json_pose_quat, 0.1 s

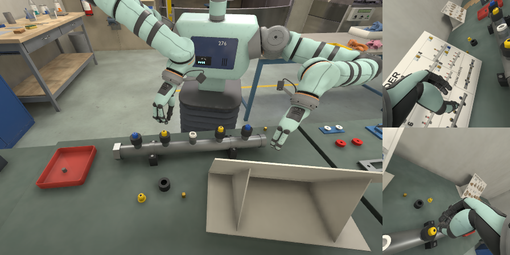R 442 -112 186, 0 0 -100, 87 -49 0, 4, tips 13 30 104, 20 46 105, 5 49 106. L 459 235 162, -1 0 -100, -89 46 1, 25, tips 13 -21 105, 20 -58 106, 6 -58 106. Base. Camera 860 44 528, -75 -13 -65, -18 98 0
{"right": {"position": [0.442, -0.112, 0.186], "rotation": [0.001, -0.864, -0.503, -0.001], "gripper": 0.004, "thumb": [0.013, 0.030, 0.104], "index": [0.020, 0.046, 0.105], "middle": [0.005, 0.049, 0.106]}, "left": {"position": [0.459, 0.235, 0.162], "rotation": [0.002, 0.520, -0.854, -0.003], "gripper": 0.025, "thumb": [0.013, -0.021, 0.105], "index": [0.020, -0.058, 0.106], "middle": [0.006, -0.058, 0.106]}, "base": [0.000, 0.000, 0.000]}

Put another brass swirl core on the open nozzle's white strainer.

{"right": {"position": [0.459, -0.162, 0.185], "rotation": [0.001, -0.860, -0.510, 0.000], "gripper": 0.000, "thumb": [0.013, 0.040, 0.101], "index": [0.019, 0.043, 0.103], "middle": [0.005, 0.043, 0.102]}, "left": {"position": [0.474, 0.183, 0.162], "rotation": [0.000, 0.542, -0.840, 0.002], "gripper": 0.024}}
